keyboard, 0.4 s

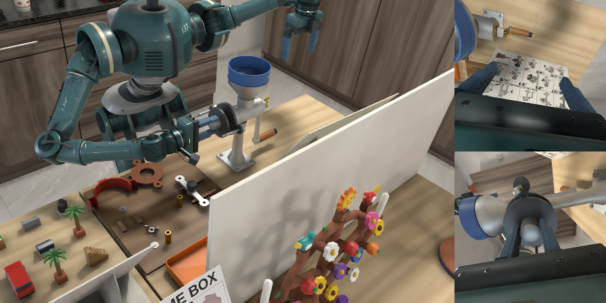R 10 709 1024, 77 1 64, 0 100 -1, 32. L 258 532 1193, 0 100 0, 77 0 64, 110. Base. Camera 1682, 4 62 78, 100 -7 0

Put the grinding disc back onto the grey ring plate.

R> d8 w6 x32
